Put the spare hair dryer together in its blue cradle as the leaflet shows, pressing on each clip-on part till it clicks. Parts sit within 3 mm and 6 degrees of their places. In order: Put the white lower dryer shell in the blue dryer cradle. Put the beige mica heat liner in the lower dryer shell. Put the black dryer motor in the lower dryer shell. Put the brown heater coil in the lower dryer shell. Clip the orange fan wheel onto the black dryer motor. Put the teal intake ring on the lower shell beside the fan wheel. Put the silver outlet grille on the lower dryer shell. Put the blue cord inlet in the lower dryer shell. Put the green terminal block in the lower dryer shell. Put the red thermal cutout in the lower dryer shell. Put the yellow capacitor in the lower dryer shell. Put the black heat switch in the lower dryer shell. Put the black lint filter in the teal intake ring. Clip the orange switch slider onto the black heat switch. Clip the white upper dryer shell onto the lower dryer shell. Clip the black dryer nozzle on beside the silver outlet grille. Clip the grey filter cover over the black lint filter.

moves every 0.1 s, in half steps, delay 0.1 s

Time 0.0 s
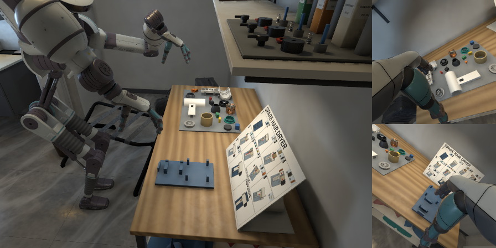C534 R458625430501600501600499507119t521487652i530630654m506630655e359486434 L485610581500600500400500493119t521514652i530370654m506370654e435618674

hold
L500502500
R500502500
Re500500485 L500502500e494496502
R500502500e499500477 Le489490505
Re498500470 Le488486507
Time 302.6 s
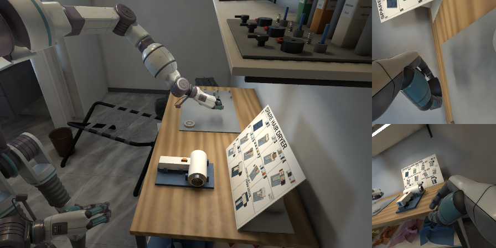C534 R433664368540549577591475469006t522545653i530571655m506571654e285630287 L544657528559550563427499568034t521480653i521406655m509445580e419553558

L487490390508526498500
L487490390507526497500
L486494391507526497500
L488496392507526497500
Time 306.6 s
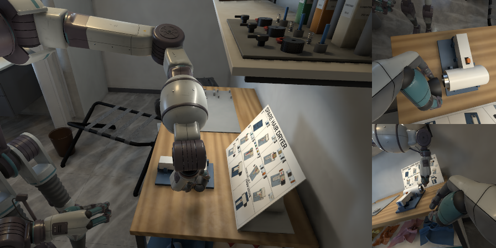C534 R433664368540549577591475469006t522545653i530571655m506571654e285630287 L512658391559567545575434501034t521480653i521406655m509445580e484557461

L496546519511500502500
L500538516504500500500e498516492
L499522509
L499508502
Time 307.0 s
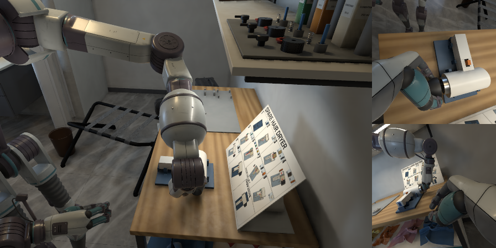C534 R433664368540549577592475469006t522545653i530571655m506571654e285630287 L511668394558564551576436494034t521479653i521406655m509445580e483563455

hold
hold
L500502504503498499500
L501502510
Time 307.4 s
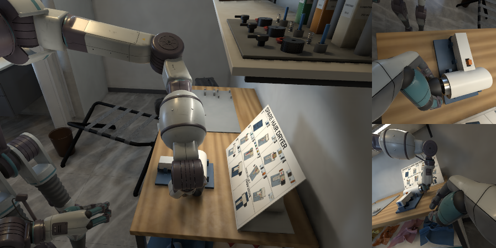C534 R433664368540549577591475469006t522545653i530571655m506571654e285630287 L511668394558564551576435494034t521480653i521406655m509445580e483563455

L501502510504498500500
L502502508504496500500
L501502505503498499500
L502500508
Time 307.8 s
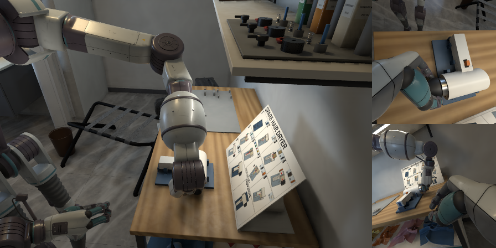C534 R433664368540549577591475469006t522545653i530571655m506571654e285630287 L511668396557562554576436494034t521480653i521406655m509445580e483563455

L501498510
L500498512
Li501506500m500499499
Lt501495500
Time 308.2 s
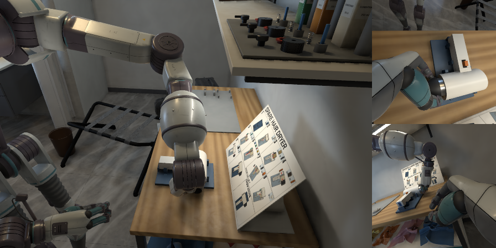C534 R433664368540549577591475469006t522545653i530571655m506571654e285630287 L511668398557562554576435494030t521477653i522408654m509445580e483563457

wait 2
Lt502492499i501509499m500500501
Lt502485498i502515497
L500500504t502480497i502519496
L500500507m500500499
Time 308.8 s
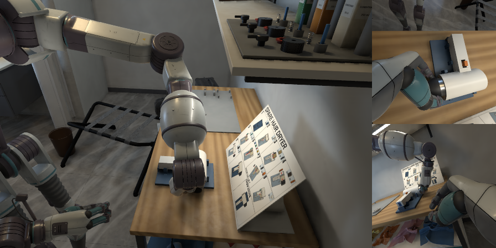C534 R433664368540549577591475469006t522545653i530571655m506571654e285630287 L511668398557562554576435494033t521479653i522407655m509444580e483563457

L499500509497500501500t503479496i503520496
L499500509
L501500510
L499500509500502500500
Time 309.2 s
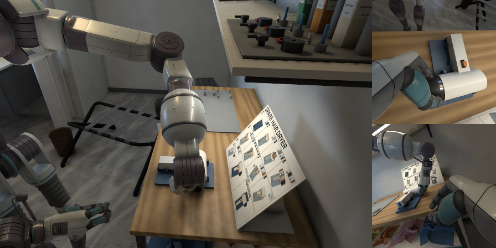C534 R433664368540549577591475469006t522545653i530571655m506571654e285630287 L511668399557563553576435494033t520479653i522407655m509444579e483563459

L498500511498502499500
L497500512
L499500513497500501500
L499500513
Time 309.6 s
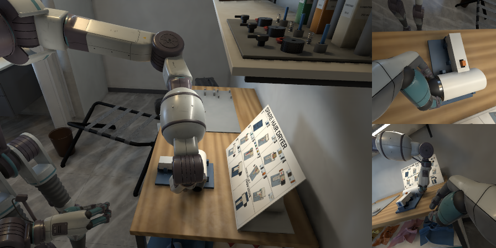C534 R433664368540549577591475469006t522545653i530571655m506571654e285630287 L511668400558563552576435494033t518479653i522407655m509444579e483562460

hold
hold
hold
L499500502
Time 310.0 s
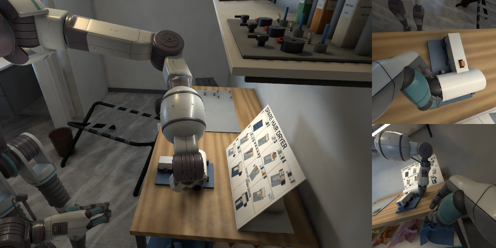C534 R433664368540549577591475469006t522545653i530571655m506571654e285630287 L511668401558564551576435495033t519479653i522407655m509444579e483562462

L498500499t506478497m500500499
L499502495
L499500495
L499500495
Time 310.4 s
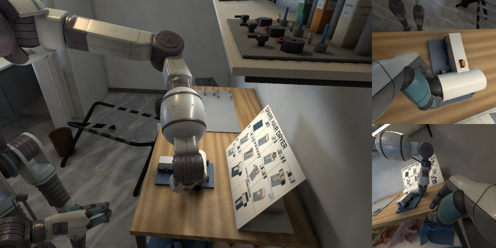C534 R433664368540549577592475469006t522545653i530571655m506571654e285630287 L511668400558563551576435495033t521480653i522407655m509444578e483562461

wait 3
L500500500
L499500502
L499500502500500500500
Lt501483498i501515498
Lt500494499i500505499
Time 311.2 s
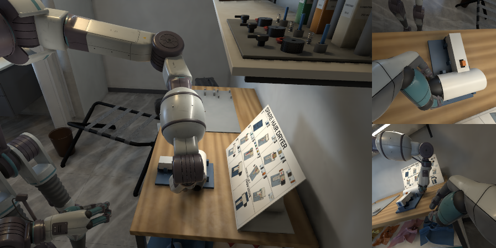C534 R433664368540549577591475469006t522545653i530571655m506571654e285630287 L511668400558563551576435494033t522480653i522407655m509444578e483562461

Lt500501500i500499500
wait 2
Lt501500500i500499500
Lt501502500i500497500
Lt501506500i500492500m500501504
Lt500508500i500492500m500500507
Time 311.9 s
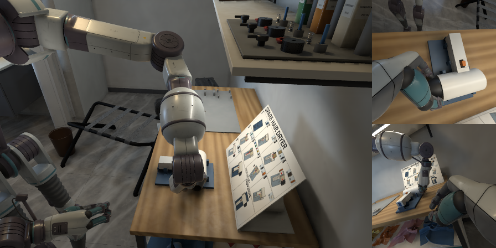C534 R433664368540549577591475469006t522545653i530571655m506571654e285630287 L511668400558563551576435494038t522483653i522404655m509444578e483562461

Lt499504500m500500507
Li499499500m500500508
Lt499499500m500500507
Lt500499500m500501506
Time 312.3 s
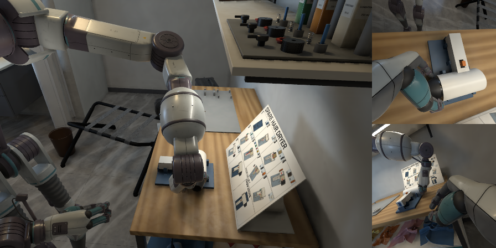C534 R433664368540549577591475469006t522545653i530571655m506571654e285630287 L511668400558563551576435494047t521488653i521397655m509445588e483562461

Lt500499500
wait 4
L501498498
L500490493
L497478489
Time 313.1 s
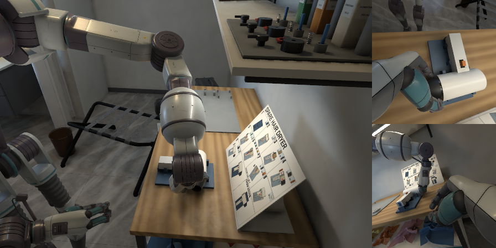C534 R433664368540549577591475469006t522545653i530571655m506571654e285630287 L511668400558563551576435494045t521487653i521398655m509446592e483562460

L491458495498498496500e504472509
L484442504493492491500t500502500i500498500e503460530
L472434520488486486500i500497500
L456440534485480482500
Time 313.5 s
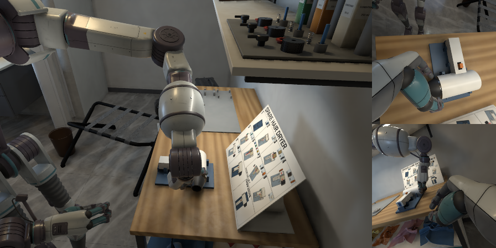C534 R433664368540549577591475469006t522545653i530571655m506571654e285630287 L509660399559563551574433497045t521487653i521397655m509446592e483557463

L454450542483476478500
L458458543481476477500
L462466545481476477500
L465472547483476478500
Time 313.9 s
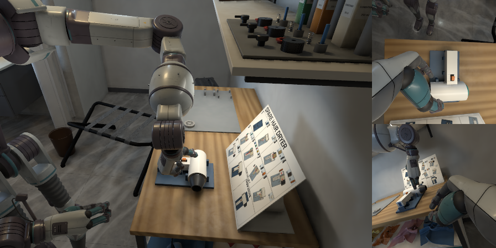C534 R433664368540549577592475469006t522545653i530571655m506571654e285630286 L500649407560560553562423517048t521489653i521395655m509446592e481551481

L468480549483474478500e475486576
L473484554483474478500
L479488558481476477500
L485496563481476477500
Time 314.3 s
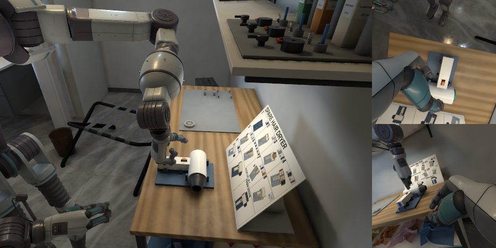C534 R433664368540549577591475469006t522545653i530571655m506571654e285630286 L493643419560557556540418540048t521489653i521395655m509446592e474548502

L494502569482476480500
L501510573482476480500
L508516580482474480500
L512520584480476479500e437502590
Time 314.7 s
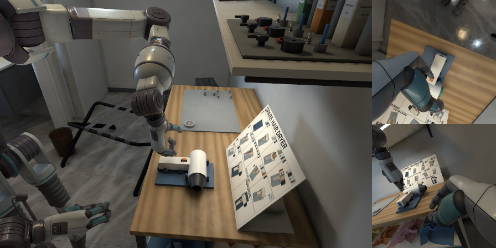C534 R433664368540549577592475469006t522545653i530571655m506571654e285630286 L492644432559556559521419555048t521489653i521395655m509446592e466550516

L518522587480476479500
L519524588480476479500
L521524590478478478500
L521524590478480478500
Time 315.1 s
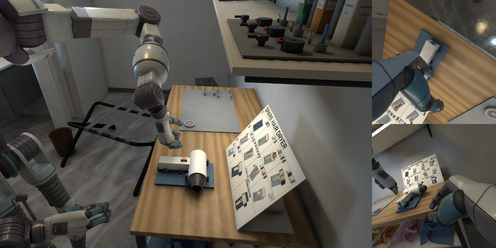C534 R433664368540549577591475469006t522545653i530571655m506571654e285630286 L495648450555556562497427568048t521489653i521395655m509446592e452550534

L518522587478480478500
L515518584478480478500
L510514581478480475500
L506510576478482475500
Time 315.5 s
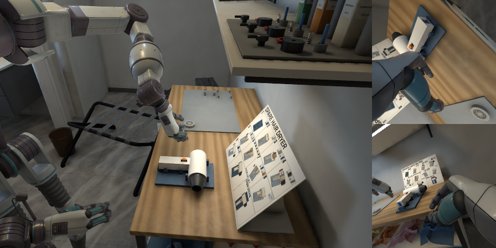C534 R433664368540549577592475469006t522545653i530571655m506571654e285630286 L499653468554557562475441577048t521489653i521395655m509446592e435550549

L502508571478484475500
L500504570478484475500
L497502568476482474500
L495500567476484474500
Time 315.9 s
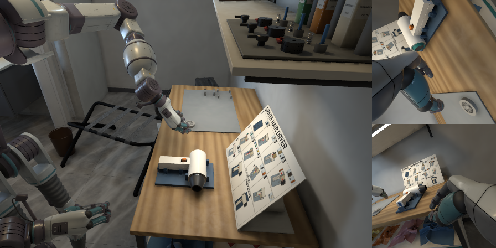C534 R433664368540549577592475469006t522545653i530571655m506571654e285630286 L499654483556557560455460580048t521489653i521395655m509446592e420547558

L491500565479484473500
L491502562479484473500
L489504554481486477500
L489506545485488479500
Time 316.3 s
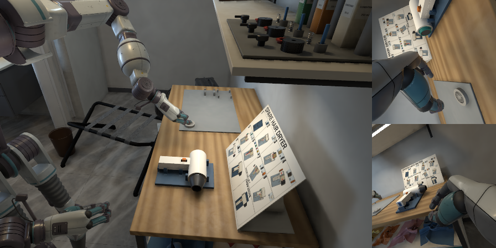C534 R433664368540549577592475469006t522545653i530571655m506571654e285630286 L498654498560556557438487577048t521489653i521395655m509446592e407542564

L491510534489490484500
L493514524491494488500
L497510512
hold
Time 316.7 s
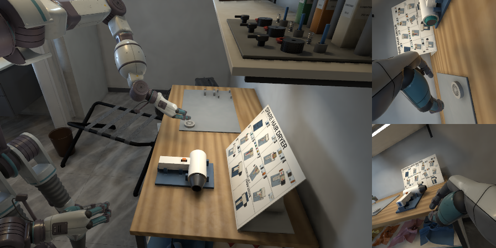C534 R433664368540549577591475469006t522545653i530571655m506571654e285630287 L496656505562555556433500574048t521489653i521395655m509446592e406542564

L500502500500500500500
hold
L500500500
L502502501
L511510509
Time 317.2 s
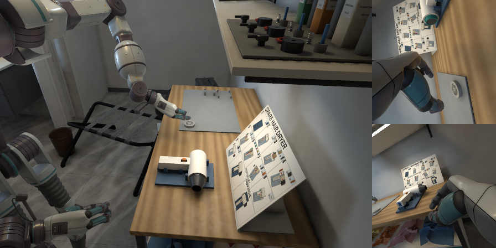C534 R433664368540549577591475469006t522545653i530571655m506571654e285630287 L496656505562555556433500574048t521489653i521395655m509446592e406542564

L522524518
L536540529
L543550533
L534554525
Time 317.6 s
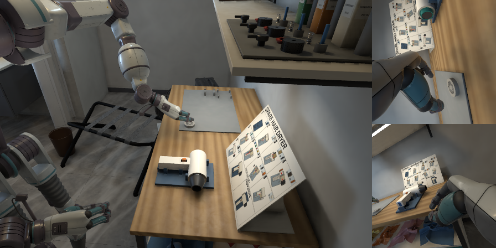C534 R433664368540549577591475469006t522545653i530571655m506571654e285630287 L501663509562555556433500574048t521489653i521395655m509446592e409544563

L521550515
L508542507
L502534501
L498526499
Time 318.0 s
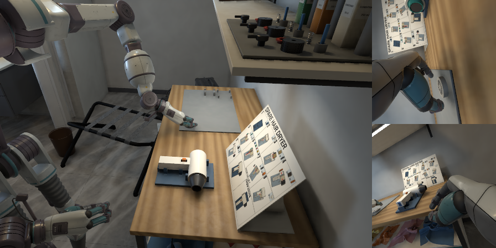C534 R433664368540549577591475469006t522545653i530571655m506571654e285630287 L505673512562555556433500574048t521489653i521395655m509446592e416548560

L498520499
L499510502
hold
L500500500
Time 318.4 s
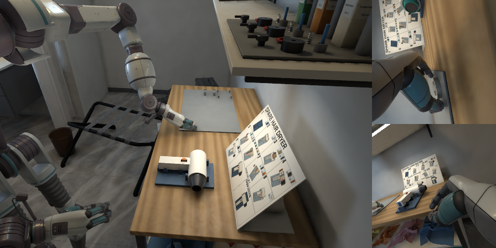C534 R433664368540549577591475469006t522545653i530571655m506571654e285630287 L505676512562555556433500574048t521489653i521395655m509446592e419550558

Lt500497500i500503500
Lt500495500i500505500
hold
Lt500496500i500505500
Lt500496500i500505500
Li500505500
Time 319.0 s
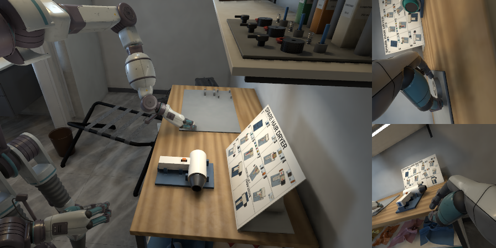C534 R433664368540549577591475469006t522545653i530571655m506571654e285630287 L505676512562555556433500574041t521484653i521400655m509446592e419550558

Lt500496500i500505500
Lt500496500i501505500
Lt500499500i500502500
Lt501496499i501504499m500500499
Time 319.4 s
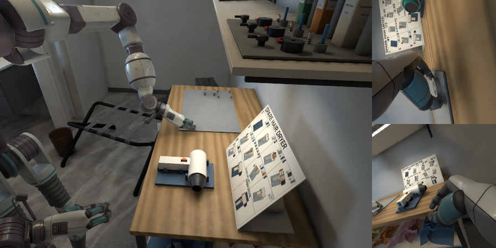C534 R433664368540549577591475469006t522545653i530571655m506571654e285630287 L505676512562555556433500574036t521481654i521405655m509446592e419550558

Lt501492499i501508499m500501496
hold
Lt500491499i500508499m500500496
Li501508499m500500496
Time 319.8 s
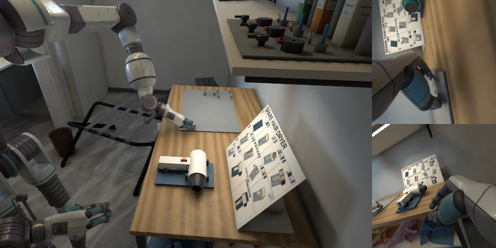C534 R433664368540549577591475469006t522545653i530571655m506571654e285630287 L505676512562555556433500574034t522481653i522406654m509447589e419550558

L500496500m500500496
L500490500m500500496
L500480500
L500472500m500500496
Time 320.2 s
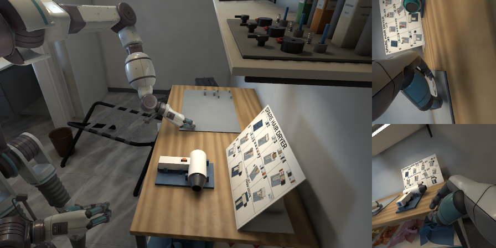C534 R433664368540549577591475469006t522545653i530571655m506571654e285630287 L505675512562555556433500574034t521480653i522406654m509446584e419550559

L500468500
L500468500
L500476500t501492499m500499498
hold
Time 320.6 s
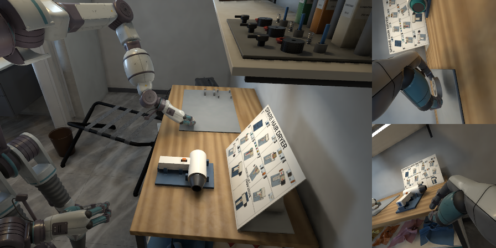C534 R433664368540549577591475469006t522545653i530571655m506571654e285630287 L505669513562555556433500574034t521480653i522406654m509446581e414547561

L500498500
Lm500499499
hold
L501490498497498501500
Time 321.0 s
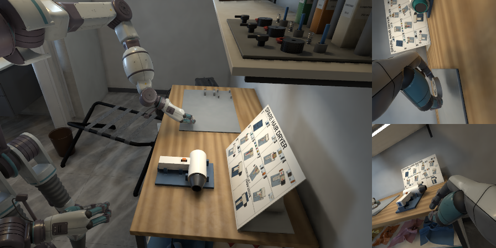C534 R433664368540549577591475469006t522545653i530571655m506571654e285630287 L505668512562555556433500574034t522481653i522406654m509445579e413546561

L501476494493496503500
L504468489486494508500
L506470483478492513500
L507478476473490514500
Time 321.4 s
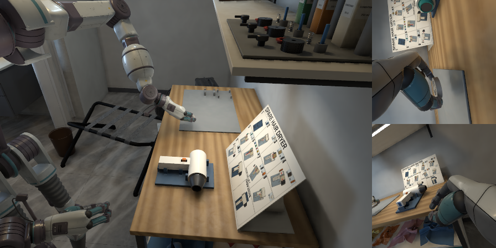C534 R433664368540549577591475469006t522545653i530571655m506571654e285630287 L506664511559559555431502572035t522481653i522406654m509445579e411544563

L508484472470488515500
L507488469469488516500
L507492469467488515500
L506494466467488515500
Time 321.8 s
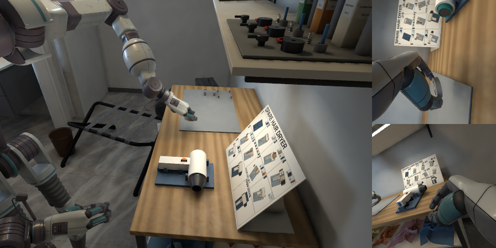C534 R433664368540549577591475469006t522545653i530571655m506571654e285630287 L507661504546578543424509564035t522481653i522406654m509445579e408542564

L505498464467486515500
L506498459467486515500
L506500455467488515500
L506502448468488514500
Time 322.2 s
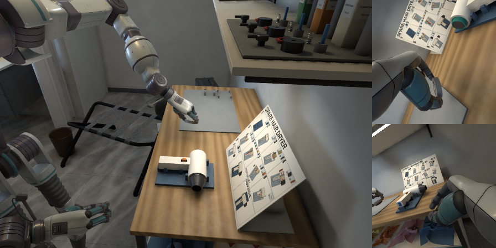C534 R433664368540549577591475469006t522545653i530571655m506571654e285630287 L507661497534589530417514555035t522481653i522406654m509445579e409542563

L504502442468488514500
L505502438467486513500
L506500439467486513500
L510498441468486514500
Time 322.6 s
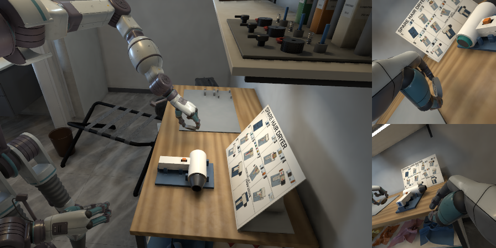C534 R433664368540549577591475469006t522545653i530571655m506571654e285630287 L508661484523597510411516543035t522481653i522406654m509445579e413544562

L513496447468488514500
L514494453468488514500
L515494455468488514500
L516494458468486514500
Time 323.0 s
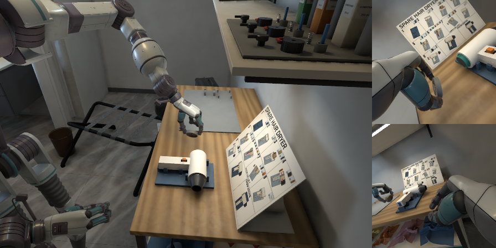C534 R433664368540549577591475469006t522545653i530571655m506571654e285630287 L510661470511598486405515529035t522481653i522406654m509445579e419546559

L517494459467486515500
L517496459467488515500
L518498462467488515500e525506485
L516502461470488515500e528502484
